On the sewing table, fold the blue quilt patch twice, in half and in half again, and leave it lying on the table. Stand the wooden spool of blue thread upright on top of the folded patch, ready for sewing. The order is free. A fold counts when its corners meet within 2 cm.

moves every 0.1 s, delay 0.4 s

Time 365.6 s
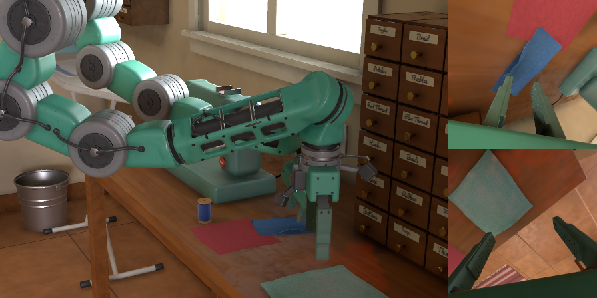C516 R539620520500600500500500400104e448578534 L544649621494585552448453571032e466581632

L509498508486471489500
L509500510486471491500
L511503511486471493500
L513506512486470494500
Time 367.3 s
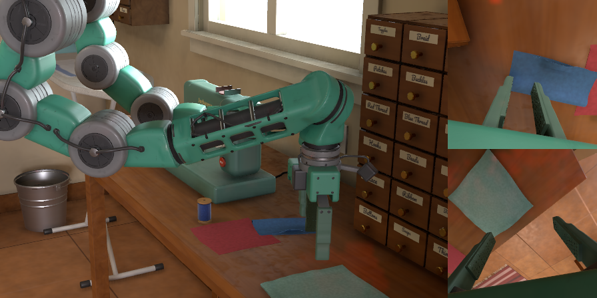C516 R539620520500600500500500400104e448578534 L555656630500600500401500490032e462592648

L501505498500499500500
L500506499
L500506499
L499506500
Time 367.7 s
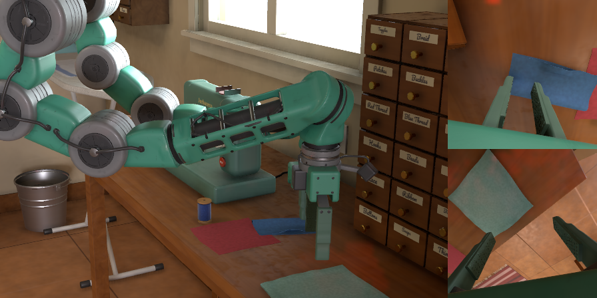C516 R539620520500600500500500400104e448578534 L555658629500600500401500489032e462592648

L500506500
L500506500
L500505500
L500505500
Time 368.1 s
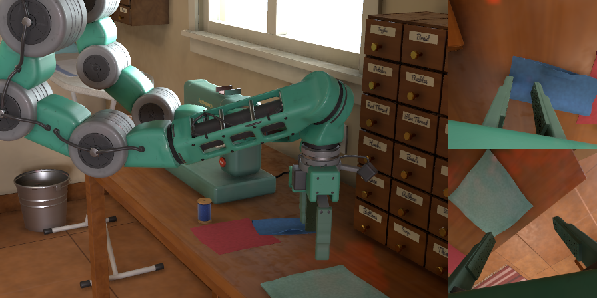C516 R539620520500600500500500400104e448578534 L555660629500600500401500488032e463592648

L500506500
L499500500
hold
hold
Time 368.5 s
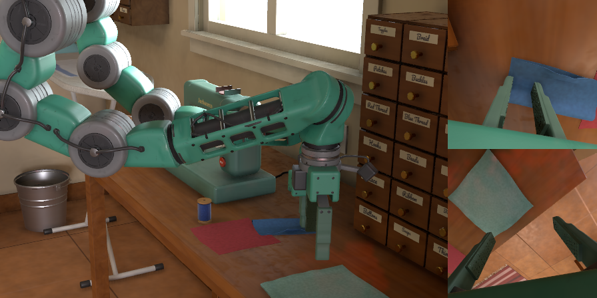C516 R539620520500600500500500400104e448578534 L555662629500600500401500488031e463592648

hold
hold
hold
L500502500
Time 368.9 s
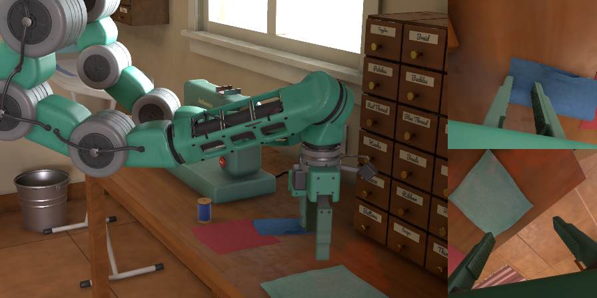C516 R539620520500600500500500400104e448578534 L555662629500600500401500488031e463592648

L500504500500500500492
hold
L499505500500500501490
L498505500500500501490
L498505500500500500490
hold
L498504500500500501492
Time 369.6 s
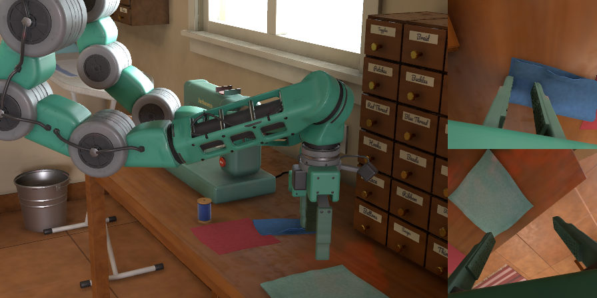C516 R539620520500600500500500400104e448578534 L555663629501600500401501488030e463592648

L498505500
hold
hold
L498505500
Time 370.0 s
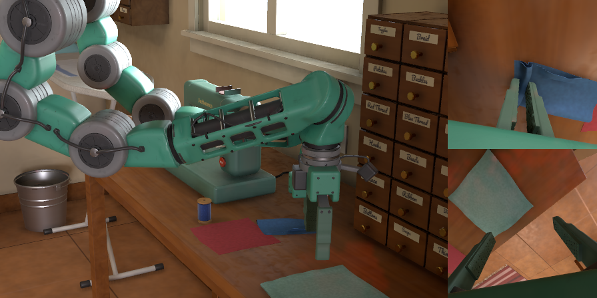C516 R539620520500600500500500400104e448578534 L556663629501600500401501488013e463593648

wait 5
L498501500501500495500
L498497500502500489500
L498493500503500485500
L499490500503500482500
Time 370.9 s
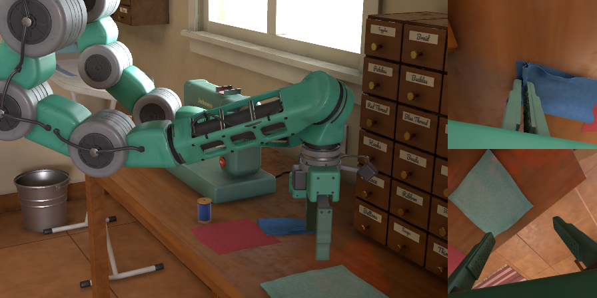C516 R539620520500600500500500400104e448578534 L556664629500600500401500488007e463592648

L500488499503500481500
L498489499503499481500
L497489499503499480500
L495490499504500480500
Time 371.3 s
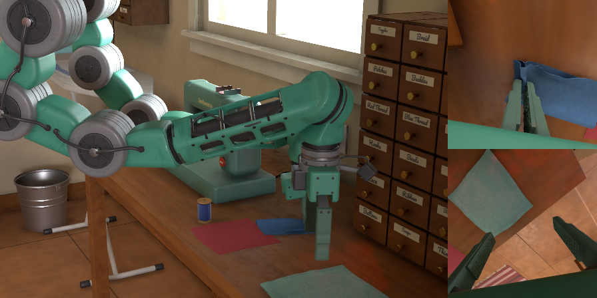C516 R539620520500600500500500400104e448578534 L555662629513599502402513488007e455596649

L494491499504500481500
L494492499503500481500
L494492499503499481500
L493493499503499481500
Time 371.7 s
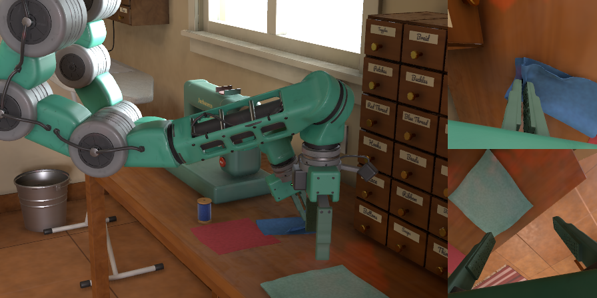C516 R539620520500600500500500400104e448578534 L554657628544590507411544488006e438601652

L492493498503500480500
L489494498503500481500
L476498496501499488495
L466502493499499494500
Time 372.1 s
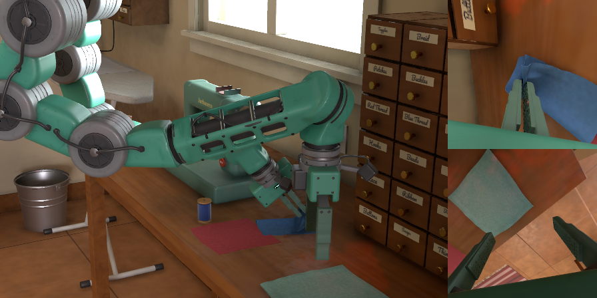C516 R539620520500600500500500400104e448578534 L551653628566574511426567490006e423603656

L470510494498499498500
L481517497
L492513499
hold
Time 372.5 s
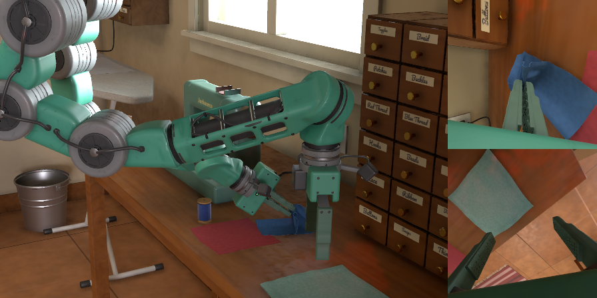C516 R539620520500600500500500400104e448578534 L544651627580558512443581491004e412602663

hold
hold
hold
hold
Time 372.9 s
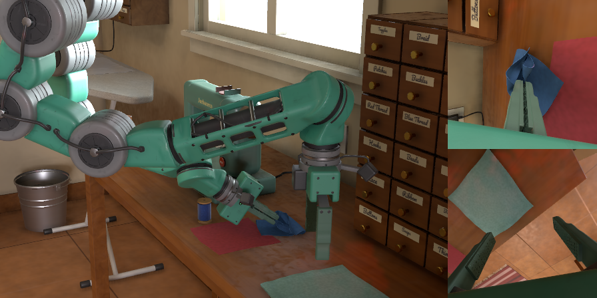C516 R539620520500600500500500400104e448578534 L537656626581557512444582489002e407601667

L511487501
L522477503501500500500
L532481505502501502500
L533495506502501505500
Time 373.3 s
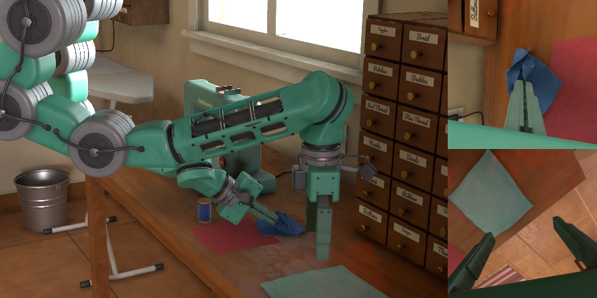C516 R539620520500600500500500400104e448578534 L536656626581558512443582489002e407601667

L526502505500501510500
L514505503498500515500
L508507502497500518500
L507508501497501519500
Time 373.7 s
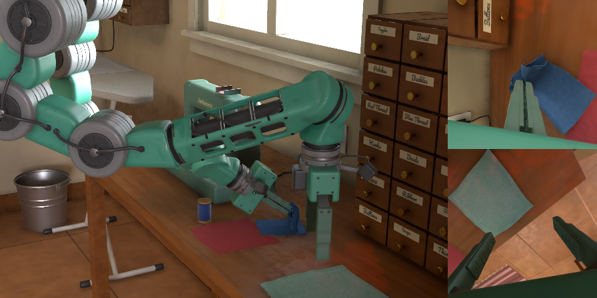C516 R539620520500600500500500400104e448578534 L544650627580558512442581491002e411602664

L507508501497501519500
L506508501497500519500
L504509501496500519500
L504509501496500519500
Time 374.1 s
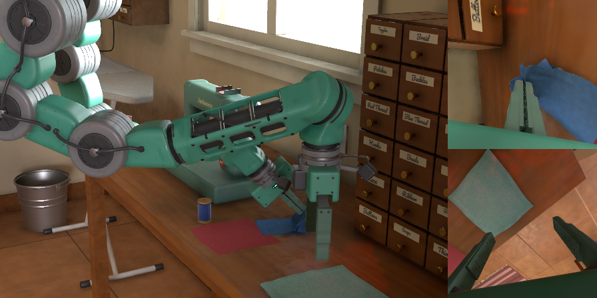C516 R539620520500600500500500400104e448578534 L552652628568572511428569490002e422603657

L503510501497500519500
L503510501497500519500
L502510500497500519500
L501510500497500518500
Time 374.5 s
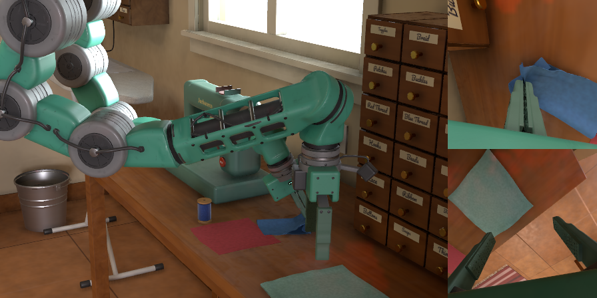C516 R539620520500600500500500400104e448578534 L555656628546588507412547489002e435601652

L500507500497501516500
L498504500497500514530
L499501500498500509500
hold
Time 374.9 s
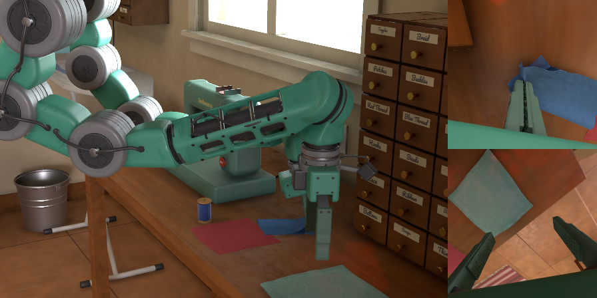C516 R539620520500600500500500400104e448578534 L556660629517599503402517487002e452597649

hold
hold
hold
hold
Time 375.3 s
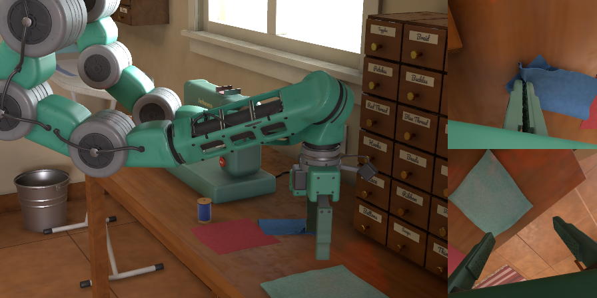C516 R539620520500600500500500400104e448578534 L556662629500600500401500488007e463592648

hold
L500498500
L500488500
L500479500
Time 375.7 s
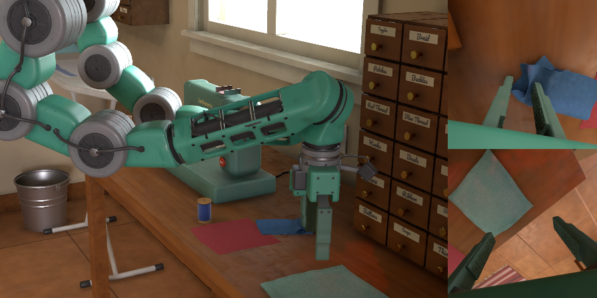C516 R539620520500600500500500400104e448578534 L556662629500600500401500488032e463592648

L501482500
hold
hold
hold
L498498490500502500468
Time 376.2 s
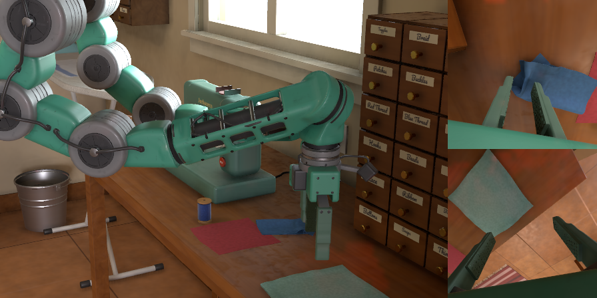C516 R539620520500600500500500400104e448578534 L556657629500600500401500488032e463592648

L497497480500505500500
L497498473500507500500
L497501473500507500500
L497505476500506500500
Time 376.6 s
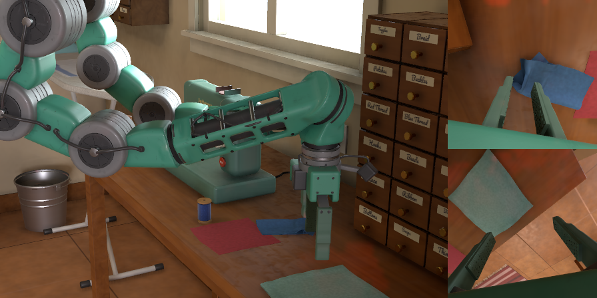C516 R539620520500600500500500400104e448578534 L556656628500600500401500488032e463591648

L498508481500504500500
L499506489500503500500
hold
hold
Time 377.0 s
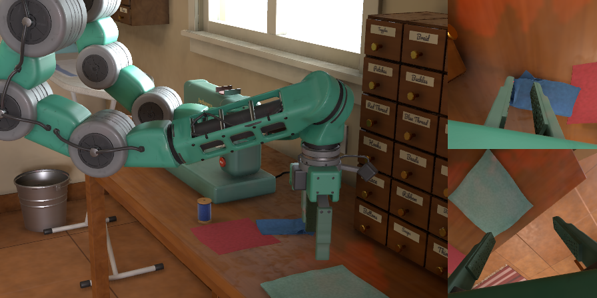C516 R539620520500600500500500400104e448578534 L554655618500600500400500497026e463591645

hold
hold
hold
L502501501500499495500
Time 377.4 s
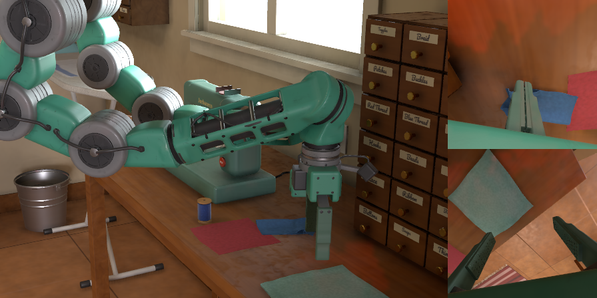C516 R539620520500600500500500400104e448578534 L554657614500600501400500501000e464591643

L504502502500498490500
L503504502500498489500
L504505502500498489500
L505505502501498489500
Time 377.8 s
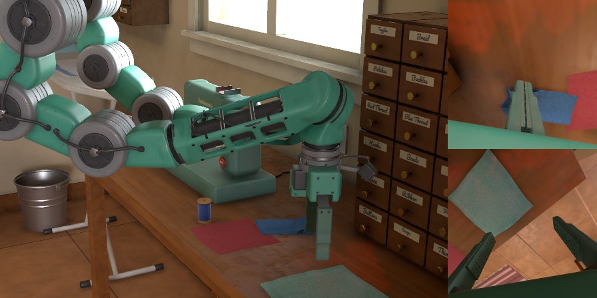C516 R539620520500600500500500400104e448578534 L554657614501600500400501501000e464591643

L503505501501499490500
L502504500500499492500
L502504500500499494500
L501505500500500496500
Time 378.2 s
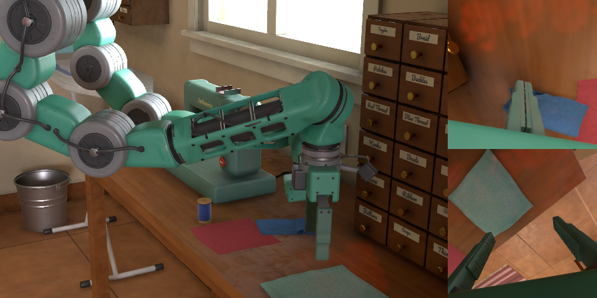C516 R539620520500600500500500400104e448578534 L556659615517599501401517498000e457595645

L500506500
L500506501500500499500
L501505501
L500505500
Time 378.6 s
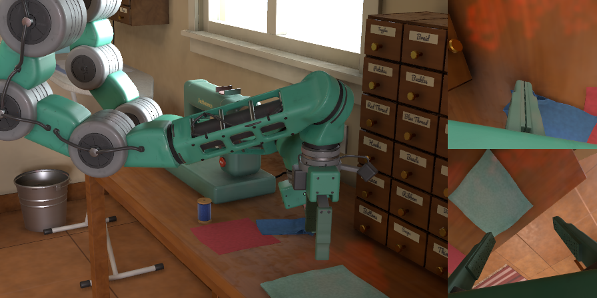C516 R539620520500600500500500400104e448578534 L557661615527596501404527496000e451598646

L500505500
L500500500
L499500500
hold
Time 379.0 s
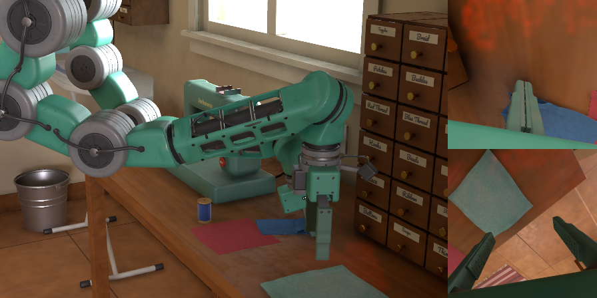C516 R539620520500600500500500400104e448578534 L557663615528596501404528496000e450598647

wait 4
L499501500
L500501500
L502501500500499500500
L505501500500498500500
L509501500499497500500
L511501501499497500500
L512501502499496500500
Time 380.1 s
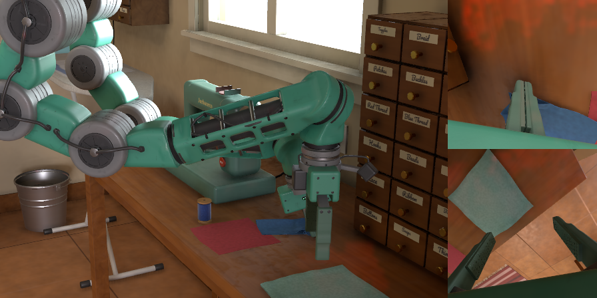C516 R539620520500600500500500400104e448578534 L557663615528596501404528496000e450598647

L512501503499496500500
L511501503499496500500
L510501503499497500500
L509501503499497500500
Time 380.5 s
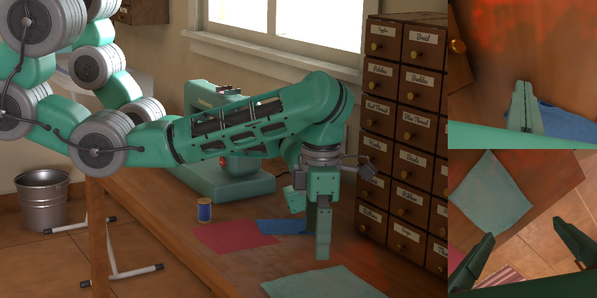C516 R539620520500600500500500400104e448578534 L561663615528596501404528492000e453597646

L507501503
L504501502499499499500
hold
hold
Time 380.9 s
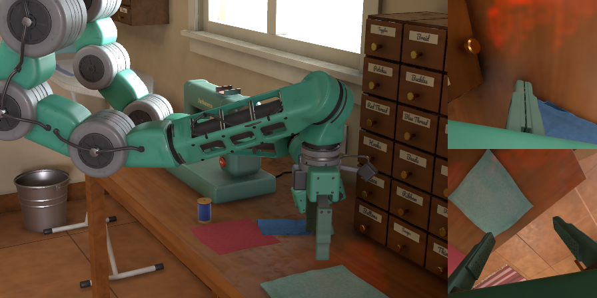C516 R539620520500600500500500400104e448578534 L565663616528596501405528487000e457596645

hold
L497491502500500502500
L494482506501501505538
L489479513500504510500
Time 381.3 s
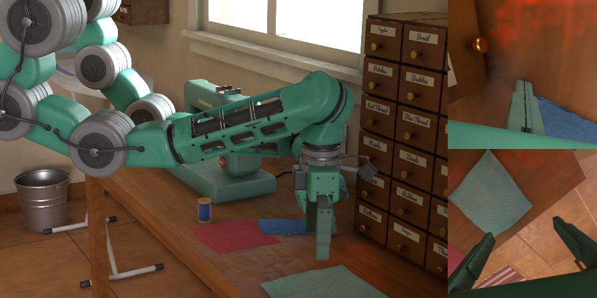C516 R539620520500600500500500400104e448578534 L567663617529596501405528485000e459595645

L482484520500507515500
L479492524500507518500
L480499522500506517500
L488502513500504510500
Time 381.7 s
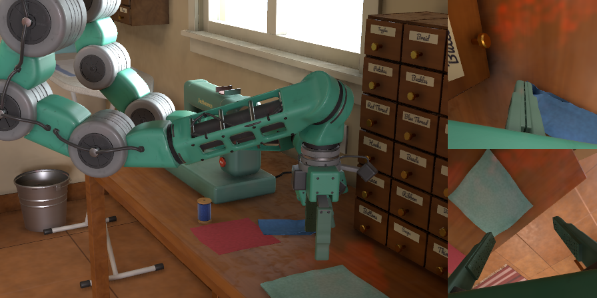C516 R539620520500600500500500400104e448578534 L565659618524597501404524486000e459595645

L495501504500502504500
L499500500
hold
hold
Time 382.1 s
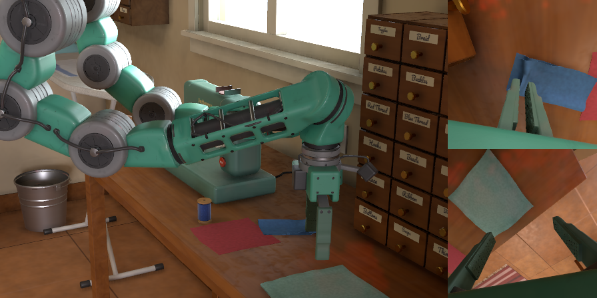C516 R539620520500600500500500400104e448578534 L557656628501600500400501495016e463591647

hold
hold
L500501499
L499502498500500500497
